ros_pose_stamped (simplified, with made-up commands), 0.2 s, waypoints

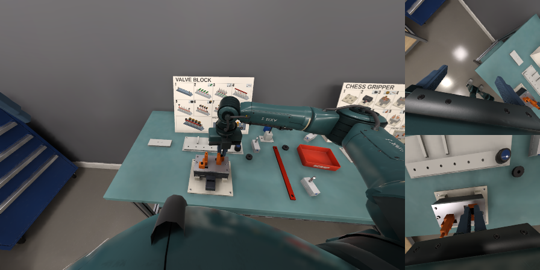R 424 -149 961, 0 0 -100, -14 -99 0, 9. L 403 400 1209, 24 8 -97, 34 -94 0, 110. Base. Head -10 45. Camera 109 -14 1397, 70 -12 -71, -17 -98 0
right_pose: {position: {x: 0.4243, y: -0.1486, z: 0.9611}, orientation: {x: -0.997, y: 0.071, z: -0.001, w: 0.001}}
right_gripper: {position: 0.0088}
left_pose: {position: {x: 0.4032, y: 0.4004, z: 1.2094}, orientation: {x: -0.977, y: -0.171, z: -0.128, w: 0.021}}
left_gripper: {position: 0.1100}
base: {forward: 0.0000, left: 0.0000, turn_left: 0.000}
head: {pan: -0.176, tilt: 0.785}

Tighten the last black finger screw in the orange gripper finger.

right_pose: {position: {x: 0.4240, y: -0.1505, z: 0.9611}, orientation: {x: -0.953, y: 0.302, z: -0.001, w: 0.000}}
right_gripper: {position: 0.0005}
left_pose: {position: {x: 0.4033, y: 0.4001, z: 1.2095}, orientation: {x: -0.977, y: -0.171, z: -0.128, w: 0.021}}
